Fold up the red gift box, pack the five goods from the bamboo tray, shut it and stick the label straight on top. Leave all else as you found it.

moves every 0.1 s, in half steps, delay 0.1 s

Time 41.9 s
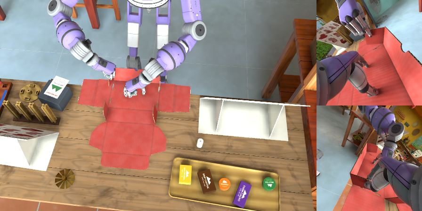C561 R438817467501600501598499479000t516536624i519549625m506544563r490542556e379770532 L468832451501600494599500514049t515497624i515409625m506457574r490460566e541782508

R497536464516500501500
R498532476
R497522486
hold
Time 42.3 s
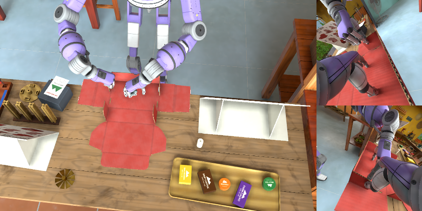C561 R437823460502599514598501479000t516537624i519549625m506544563r490542556e388770523 L468832451501600494599499514049t515497624i515409625m506457574r490460566e541782508

hold
R500502496500500500500
hold
Li501502501
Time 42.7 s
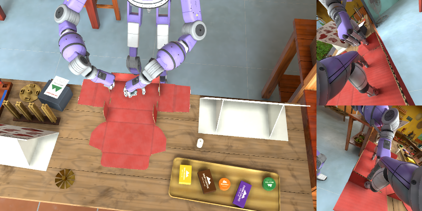C561 R437823459502599514598501479000t516536624i519549625m506544563r490542556e388770523 L468832451501600494599500514049t515497624i515409625m506457574r490460566e541782508

hold
hold
R500502498
hold
hold
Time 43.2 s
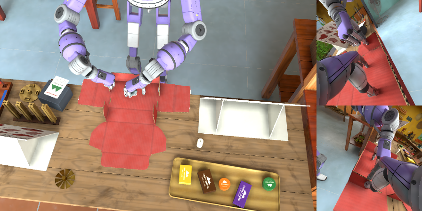C561 R438822460502599514598500479000t516536624i519549625m506544563r490542556e388770523 L468832451501600494599500514049t515497624i515410626m506457574r490460566e541782508

Rt502516495m500501499r500501499
Rt502511497i501489496
Rt500503499i500497499m500499500r500500501
Rt500499500i499500500m500499501r500499501
Rt499498500i499501500
Rt500498500i500502500
Rt500498500i500503500 Lt504497500
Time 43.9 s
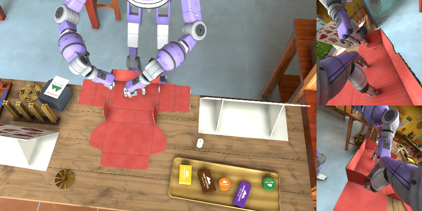C561 R437823459502599514598501479000t517534624i519549625m506544563r490542557e388770523 L468832451501600494599500514049t515497624i515410626m506457574r490460566e541782508

Rt500494500i499513500m500500503r500499502 Li501501500
Rt499487499i499519498m500500506r500499505
Rt499483499i497527499m500499507r500498506
Rt499483500i498522500m500500506r500499506
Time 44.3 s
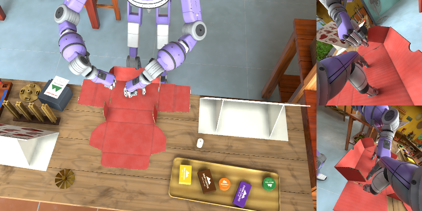C561 R437823459502599514598501479013t516524624i518562624m506544568r490541560e388771523 L468832451501600494599500514049t515497624i515409625m506457574r490460566e541782508

Rt499483500i498519501m500500505
Rt500483501i499515501r500500503
Rt500490500
Rt500497500 Lt504496501
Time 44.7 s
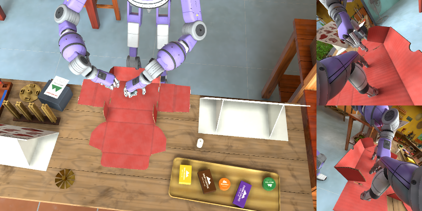C561 R437823459502599514598501479048t515503625i515588626m506544574r490540565e388771523 L468832451501600494599500514049t515497624i515409625m506457574r490460566e541782508

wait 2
R500498498 L508516503500500502500i500502500
R500488500494500501500 L518478500492498503500
R498478504488500501500 L526438494486498503500
R499472508486500501500 L527408488482500506500t499501500i500499500
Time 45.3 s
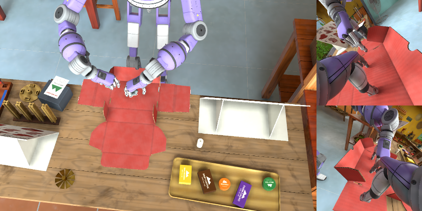C561 R437822459502599512598500479050t515502624i515590626m506544574r490540566e387770524 L470831451501600493599500514046t517494625i515410625m506457574r490460566e544782509

R501470508486500501500 L529410485484500503500t497503500
R500468504488500501500 L540424476488498501500
R500466504488500501500 L555436467494500501500
R501466506488500501500 L565450460498500500500t499501500
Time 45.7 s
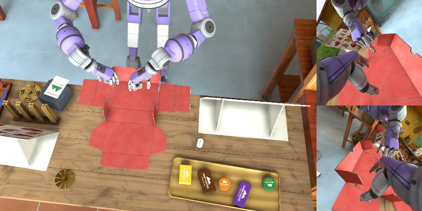C561 R437815460501600501598499479050t515502624i515590626m506544574r490540566e382769528 L477811447499598481599504515048t516496625i515410625m506457574r490460566e553777508

R510472503488502501500 L564464456496502500500
R541490484486506501500 L543488460488506499500
R571506468484512499500 L523508464480510498500
R583512462484514499500 L515514467476512496500
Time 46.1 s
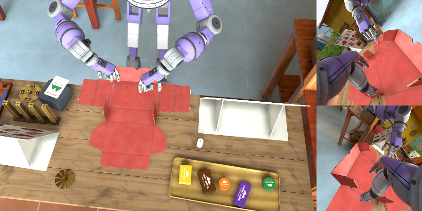C561 R441809459500600491597498477050t515502624i515590626m506544574r490540566e381769529 L489803438498597475599505512048t515497625i515410625m506457574r490460566e558772506

R579520465486514499500 L513514465474512496500
R562532472490510499500 L511516465474510496500
R546546480496506498500 L509516467474510496500
R533558487502504500500 L511514467474512496500
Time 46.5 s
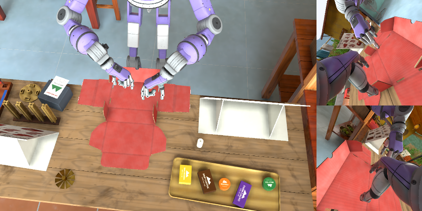C561 R457813451499598482595495469050t515502624i515590626m506544574r490540566e391774524 L491806429498591458600504503048t515497625i515410625m506457574r490460566e559773507

R523566492504502500500 L513512467474512496500
R520574494506500499500 L513512467474512496500
R514570497506498499500 L509512471478510496500
R506548501 L505508484486504497500
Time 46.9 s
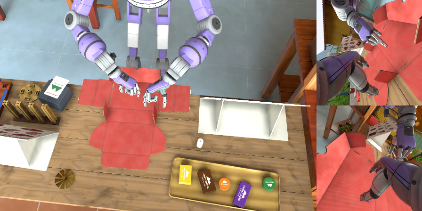C561 R463828449499599485594496467050t515502624i515590626m506544574r490540566e399778522 L494808421495580441600501493048t515497625i515410625m506457574r490460566e558774508

R500528504
R497528508t500502500 L500500502500500500500
R493532507 L500502500
R493532507t503504501
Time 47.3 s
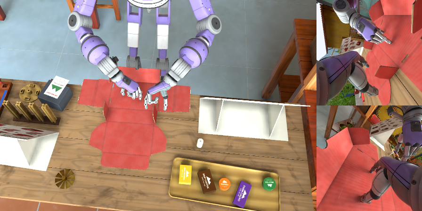C561 R465832449498599485594497467052t513500624i515590626m506544574r490540566e402780522 L495809419495577436600499491048t515497625i515410625m506457574r490460566e558774508

R492532505t504504501
Rt505505501
hold
Rt506506501i500500499
hold
Rt507506502 L497502494
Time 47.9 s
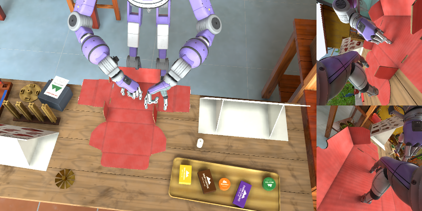C561 R465833449497599485594498467052t512501624i515591625m506544574r490540566e402780522 L495809420495577436600499491048t515497625i515410625m506457574r490460566e558774508

Rt507507502 L497502492
hold
Rt507508501
Rt508508501i500500501
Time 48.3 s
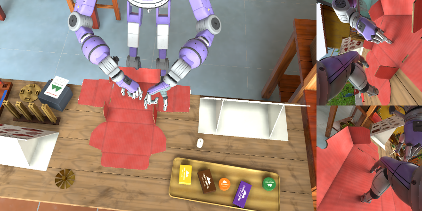C561 R464833449496599486594499467051t513501624i515591625m506544574r490540566e402780522 L494809419495577436600499491048t515497625i515410625m506457574r490460566e558774508

hold
Rt508508501 Lt500501500i500498500
Lt500505500i500494500
Rt509509501 Lt500510499i500489499
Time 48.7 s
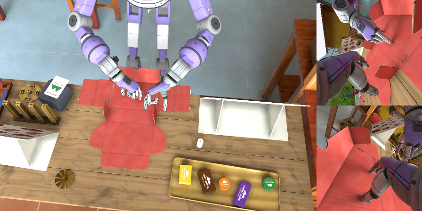C561 R464833449496599486594499467051t513502624i515591626m506544574r490540566e402780522 L494809419495577436600499491050t515497625i515408625m506457574r490460566e558774508

Ri500499500 Lt500513498i500488498
Lt500511498i500491498
Rt509509501
hold
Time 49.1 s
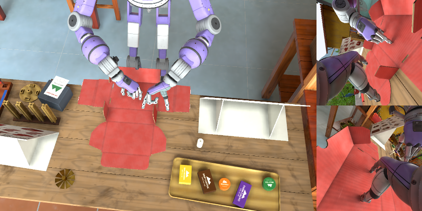C561 R464833449496599486595499467051t514502624i515591626m506544574r490540566e402779522 L494809419495577436600499491070t515511623i515395624m506457574r490460566e558774508

Rt510510501
Lt500498501i500502501
Rt504507500i500496500 L499518492t500488502i500513502
Rt502510501i500492501m500500497r500500497 L499544484t500483502i500518502
R495532507i500490501 L496554480
Rt502510501i501492501m500500497r500500497 L496542482t500491500i500511500
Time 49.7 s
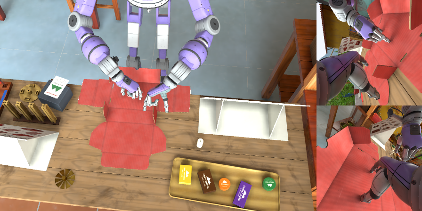C561 R464833449497599486595499467051t513501624i515591625m506544573r490540565e402780522 L494813418495577436600499491055t515502625i515407626m506457574r490460566e556775507

Rt502509501i501494500m500500497r500500497 L499526488t500491500i500511500
Rt502511501i501493500m500500497 Lt500489500i500511500
Rm500500497r500500497 Lt500490500i500510500
Rt503509501i501496500m500500497r500501497 Lt500492500i500505500
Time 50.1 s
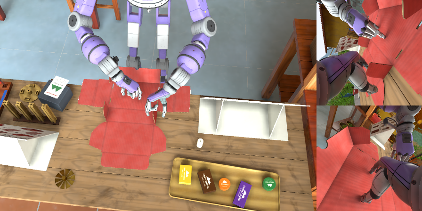C561 R464833449497599485594498467049t512501624i515587626m506544569r490540561e402780522 L494819416495577436600499491035t515489625i515421626m506457574r490460566e552776507

Rt503507501i501498500r500501498 Lt500502500
Rt503506501i501499500m500500499r500501500 Lt501491498i501513497m501500499r500500499
Rt503505500i501500500m500500502r500500502 Lt500498500i499502500m501500500r500500501
Ri500501500m500500503 L500504496t500494499i500505499r499500500
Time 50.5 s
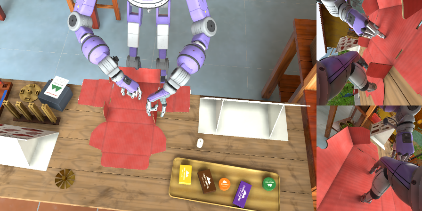C561 R464833449497599485594498467049t513501624i515587625m506544566r490541559e402780522 L494819416495577436600499491026t515483625i516428625m506457574r490460566e552776507

Rt502504501m500500503r500500503 Lt499500500i499495501m500500501r500500501
Ri500501500m500500503 Lt500499500
Ri500501500r500500502
Rt503503501m500500502r500499502
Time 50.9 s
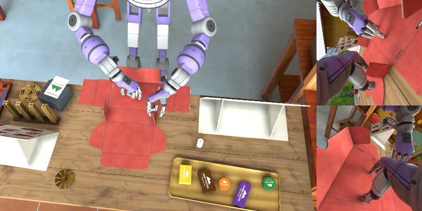C561 R464833449497599485594498467049t512501624i515587625m506544570r490541562e402780522 L494819415495577436600499491021t515479624i515429625m507457574r490460566e552776507

Ri501502500m500500502 Lt500497500i500503500
Lt500495500i500505500
Rr500500501 Lt500495500
Lt500496500i500505500
Lt500496500i500505500
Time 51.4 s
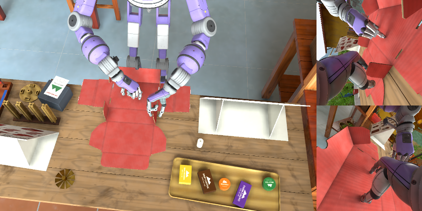C561 R464833449497599485594498467049t513501624i515587625m506544572r490540564e402780522 L494819415495577436600499491015t515474624i515432625m507457574r490460566e552776507

Rm500500501 Lt500496500i500505500
Lt500496500i501505500
Lt500496500i501505500
Lt500496500i501505500
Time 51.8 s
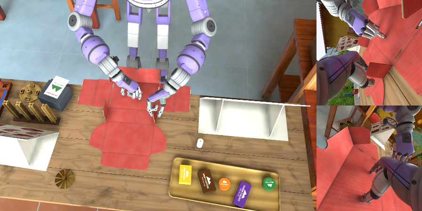C561 R464833449497599485594498467049t513501624i515587625m506544573r490540564e402780522 L494819415495577436600499491008t515470624i515438625m507457574r490460566e552776507

Lt500496500i500505500
Lt500496500i500505500
Lt499496500i500505500
Lt500495500i501505500
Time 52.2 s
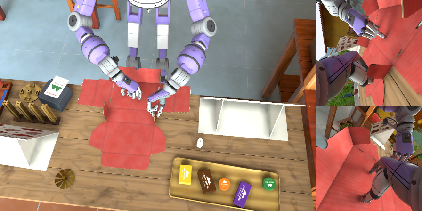C561 R464833449497599485594498467049t513501624i515587625m506544573r490540564e402780522 L494819415495577436600499491000t515465624i516444626m507457574r490460566e552776507

Lt500495500i501505500
Lt500497500
Lt501492497i502510496m500500499r500500499
Lt502484493i503516493m500500497r500500497
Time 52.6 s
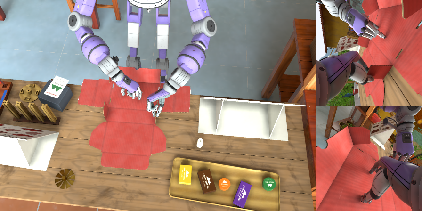C561 R464833449497599485594498467049t513501624i515587625m506544573r490540564e402780522 L494819415495577436600499491000t515462625i517448626m507457574r490460566e552776507

Lt502477490i503520490
Lt502476490i501518491m500500497r500500497
Lm500500497r500500497
L498500502502500500500t503478491m500500497r500500497
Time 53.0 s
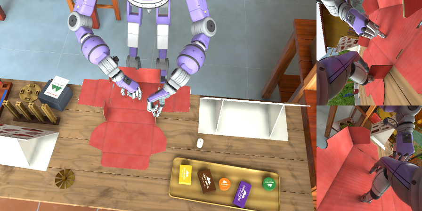C561 R464833449497599486594498467049t513501624i515587625m506544573r490540564e402780522 L494819415495577436600499491000t515462624i519450625m507457571r490460563e552776507

L495490516505498493500t504479491m500500497r500500497
L493482533511496487500
L492482543515492487500m500500497r500499497
L492486549517486488500
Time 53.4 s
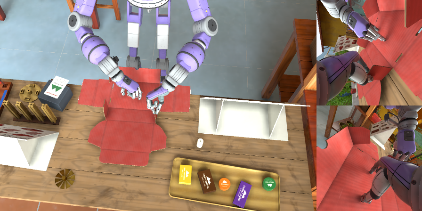C561 R464833449497599486594498467049t513501624i515587625m506544573r490540564e402780522 L494817419500579439600495493000t514461624i517449625m507457568r490460560e554775507

L493492553519480490500t505480492m500500497r500499498
L493500557520478494500
L493508555520476502500m500499498r500499498
L495518553519476508500
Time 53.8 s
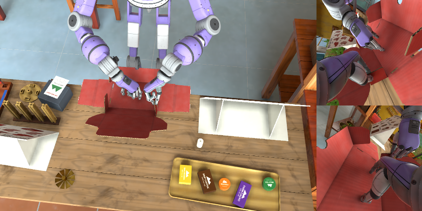C561 R464833449497599486594498467049t513501624i515587625m506544573r490540564e402780522 L493815430513585450599488505000t514460624i517448626m507457564r490459557e558776509

L498526550519484514500
L502530544518490518500
L502520524511496513500
hold
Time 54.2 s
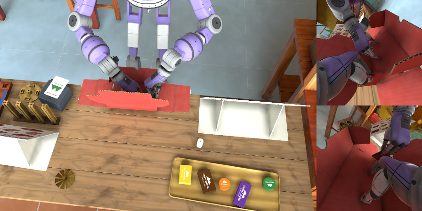C561 R464833449497599486594498467049t513501624i515587625m506544573r490540564e402780522 L493819441510592462598496517000t514460624i517448625m507456563r490458556e561780515

hold
R475490510498500496500t502503500i500503500 L492504499504490502500t505478490i504522489m500499499r500499500
R457448516494500497500t502498501i500507500r500500501 L488506497504482502500t506477490i505524488
R455410512491500495500t501489500i500512500m500500501e435470518 L486504497504478502500
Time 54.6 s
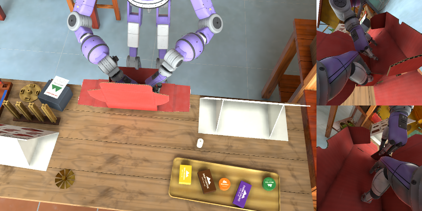C561 R462832450496599486594499467048t514503624i515589625m506544573r490540564e400780523 L493820442508593465598499520000t515460624i517449625m507455563r490458556e561781516

R455410514494500497500t501485499i500514499r500500501 L488506497502478502500
R453426514495508494500i500510498r500500501 L488508495502478502500
R447448517499516494500 L488508495504478502500
R442466521501524492500 L488508495504478502500
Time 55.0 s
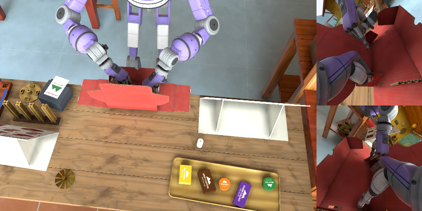C561 R452814453499598480593494464069t515489624i515603625m506544574r490540566e387774528 L490820441513594468593500536000t515460624i517449625m507455562r490457556e557783517

R440480521503530490500 L487508493504478502500
R440488523505534488500 L489508493504478500500
R436490526505534488500 L489508493502478502500
R436494526505532490500 L489508493502478502500
